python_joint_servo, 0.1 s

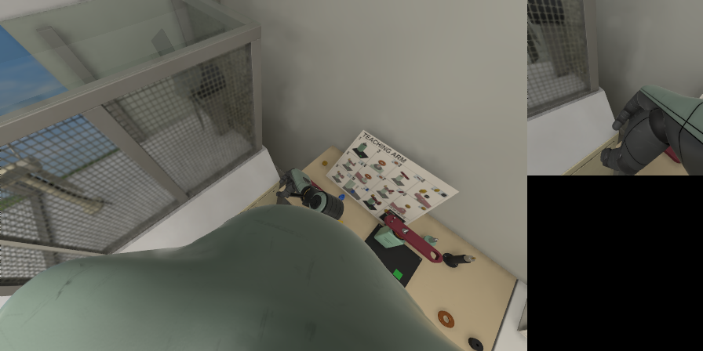R joints 25 -11 143 40 -101 4, 418 35 227, -2 51 -86, 100 2 -1, 23, tips 19 27 149, 20 85 150, 8 53 90, -13 48 80. Torso joints 769. Base. Head 16 60. Camera 94 18 873, 48 13 -87, 27 -96 0
arm.servo_j([0.433, -0.188, 2.488, 0.692, -1.765, 0.066])
arm.gripper.move(0.023)
arm.move_thumb(0.019, 0.027, 0.149)
arm.move_index(0.020, 0.085, 0.150)
arm.move_middle(0.008, 0.053, 0.090)
arm.move_ring(-0.013, 0.048, 0.080)
torso.move(0.769)
base.move(0.000, 0.000, 0.000)
head.move(0.274, 1.049)

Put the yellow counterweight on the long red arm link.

arm.servo_j([0.431, -0.189, 2.489, 0.691, -1.764, 0.066])
base.move(0.000, 0.000, -0.082)
